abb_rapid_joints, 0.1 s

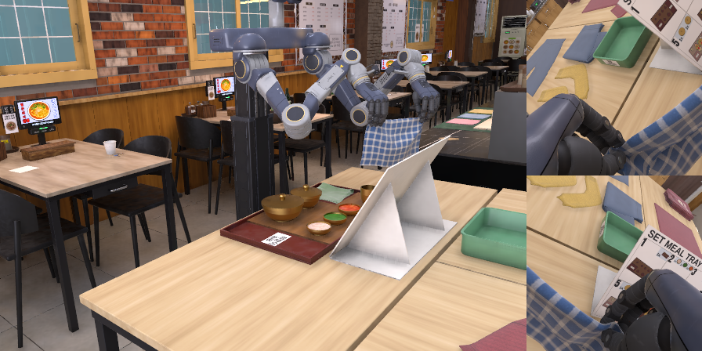R joints 9 59 -55 101 17 -115 65, 503 -45 266, 2 1 -100, 97 -25 2, 0, tips 16 42 122, 23 54 125, 4 51 124, -13 47 122, -27 49 109. L joints 8 49 -11 87 26 -100 -17, 581 141 260, 0 0 -100, -86 52 0, 0, tips 15 -45 122, 22 -56 127, 4 -52 125, -13 -47 122, -28 -49 109. Torso joints 634. Base. Camera 1225 -1453 547, -64 72 -28, 75 66 -4
T_ROB_R: MoveAbsJ [9.2,58.9,-55.4,101.3,16.9,-114.6,64.7], vmax, fine, tool0;
T_ROB_R: g_MoveTo 0.0;
T_ROB_R: Set_thumb [15.8,42.3,122.5];
T_ROB_R: Set_index [22.6,54.1,125.4];
T_ROB_R: Set_middle [3.8,50.9,123.7];
T_ROB_R: Set_ring [-12.5,47.3,121.6];
T_ROB_R: Set_little [-27.2,49.3,109.3];
T_ROB_L: MoveAbsJ [8.0,49.1,-11.2,86.8,25.8,-99.6,-16.7], vmax, fine, tool0;
T_ROB_L: g_MoveTo 0.0;
T_ROB_L: Set_thumb [15.4,-45.4,122.3];
T_ROB_L: Set_index [22.1,-55.7,126.8];
T_ROB_L: Set_middle [4.3,-52.5,125.3];
T_ROB_L: Set_ring [-12.7,-46.9,121.7];
T_ROB_L: Set_little [-27.7,-49.0,109.2];
Set_torso [634.3];
Set_base [0.0,0.0,0.0];

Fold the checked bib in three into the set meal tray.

T_ROB_R: MoveAbsJ [15.1,67.7,-66.5,104.0,30.4,-115.6,78.9], vmax, fine, tool0;
T_ROB_R: Set_thumb [18.5,63.6,112.0];
T_ROB_R: Set_index [19.8,38.5,118.6];
T_ROB_R: Set_middle [4.4,46.6,121.3];
T_ROB_R: Set_ring [-12.5,47.8,121.6];
T_ROB_R: Set_little [-27.1,49.3,109.3];
T_ROB_L: MoveAbsJ [7.5,49.5,-11.2,87.6,27.6,-101.0,-17.8], vmax, fine, tool0;
T_ROB_L: Set_thumb [18.2,-66.6,111.9];
T_ROB_L: Set_index [19.3,-36.3,118.6];
T_ROB_L: Set_middle [4.1,-45.5,121.4];
T_ROB_L: Set_little [-27.6,-49.0,109.2];
Set_base [0.0,0.1,0.0];
